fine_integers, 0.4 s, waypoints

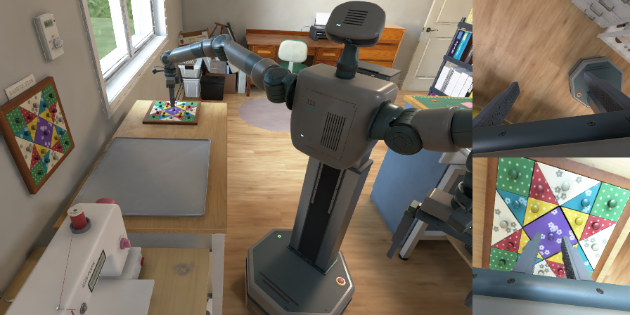R 97 -955 905, 0 0 -100, -59 -81 0, 40. L 440 433 1119, 0 0 -100, 0 -100 0, 128. Base. Camera 954 390 1594, -60 -57 -56, -71 70 5
9680,-95510,90519,-29836,9740,52,3996,43974,43321,111877,-31407,-15,25,12800,0,0,0

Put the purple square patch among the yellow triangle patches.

9843,-95287,101607,-29854,9790,179,11996,43939,43399,111869,-31427,-19,8,12800,-4,31,5
